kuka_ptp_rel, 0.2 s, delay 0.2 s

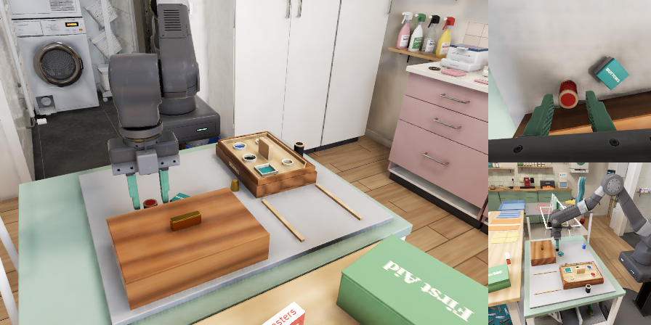R joints 14 53 63 0 63 -9, 644 -208 61, 0 0 -100, 8 100 0, 41. Torso joints 455. Base. Camera 1202 -292 435, -79 39 -48, 43 90 2

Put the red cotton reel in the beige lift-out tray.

PTP_REL {A1 -0.02, A2 0.21, A3 0.08, A4 0.00, A5 -0.29, A6 0.02}
